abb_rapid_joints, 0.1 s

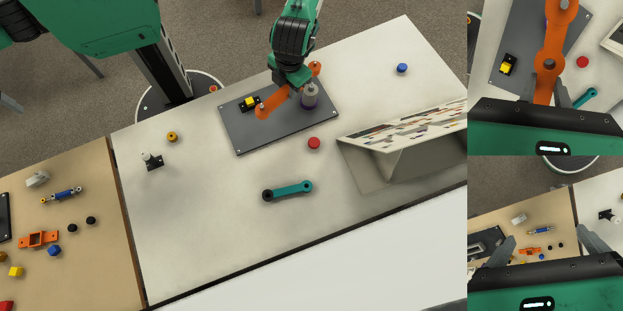R joints 113 65 -78 126 118 -109 67, 399 -291 320, 0 0 -100, 0 100 0, 110. L joints 91 80 -80 113 94 -100 -31, 477 461 182, 0 0 -100, 90 44 0, 29. Torso joints 562. Camera 899 310 891, -36 -5 -93, 23 96 -14
T_ROB_R: MoveAbsJ [112.6,64.5,-78.5,125.7,117.7,-109.2,66.9], vmax, fine, tool0;
T_ROB_R: g_MoveTo 110.0;
T_ROB_L: MoveAbsJ [90.5,80.1,-79.8,112.6,94.3,-99.9,-31.0], vmax, fine, tool0;
T_ROB_L: g_MoveTo 29.4;
Set_torso [562.3];

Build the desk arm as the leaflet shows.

T_ROB_R: MoveAbsJ [112.6,64.5,-78.5,125.6,117.7,-109.3,66.9], vmax, fine, tool0;
T_ROB_L: MoveAbsJ [89.3,84.4,-79.4,111.6,93.6,-99.3,-40.3], vmax, fine, tool0;
T_ROB_L: g_MoveTo 19.4;
